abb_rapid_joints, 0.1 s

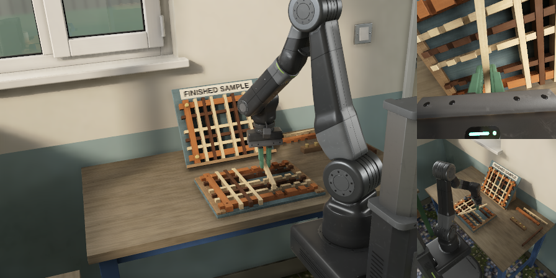R joints -26 24 110 0 46 -141, 408 96 872, 0 -1 -100, 23 97 -1, 11. Torso joints 389. Base. Camera -788 621 1481, 90 -25 -36, -29 -95 -6
MoveAbsJ [-25.9,24.4,109.8,-0.5,46.0,-140.5], vmax, fine, tool0;
g_MoveTo 11.3;
Set_torso [389.2];
Set_base [0.0,0.0,0.0];

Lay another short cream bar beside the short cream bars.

MoveAbsJ [-28.6,26.4,109.5,-0.3,43.9,-149.0], vmax, fine, tool0;
g_MoveTo 0.3;
Set_base [0.1,0.1,0.0];
